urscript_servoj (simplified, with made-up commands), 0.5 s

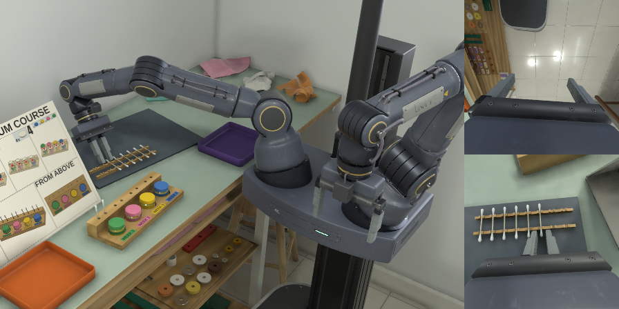R joints 48 59 -53 48 48 104 11, 297 -618 24, 6 60 -80, 99 -10 0, 17. L joints -13 8 1 100 -20 78 19, 396 203 264, 0 0 -100, 0 100 0, 110. Torso joints 505. Base. Camera 1292 570 977, -69 -50 -52, -61 79 5
right: servoj([0.8443, 1.0335, -0.9172, 0.8455, 0.8462, 1.8070, 0.1883])
right: rq_move(215)
left: servoj([-0.2276, 0.1440, 0.0188, 1.7444, -0.3498, 1.3557, 0.3394])
left: rq_move(0)
set_torso([0.505])
set_base([0.000, 0.000, 0.0000])

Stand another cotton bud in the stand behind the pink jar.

right: servoj([0.8421, 1.0373, -0.9185, 0.8443, 0.8435, 1.8013, 0.1932])
right: rq_move(255)
left: servoj([-0.2282, 0.1450, 0.0191, 1.7434, -0.3499, 1.3564, 0.3403])
set_base([0.000, 0.000, 0.0001])
